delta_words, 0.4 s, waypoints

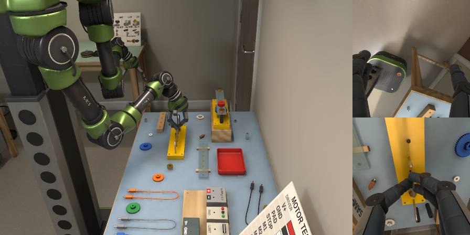R -34 756 1193, -7 100 4, -99 -8 8, 0, tips 0 -6 145, 12 4 145, -12 9 146. L -296 737 1673, -1 100 -1, 96 1 26, 126, tips 0 75 145, 12 -74 147, -12 -74 147. Base. Camera 851, -3 51 86, 100 5 0

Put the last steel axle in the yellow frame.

R right 1 down 2 near 2 open 1t500505498i500498499m500494498 L right 0 tipaway 0 B500500500
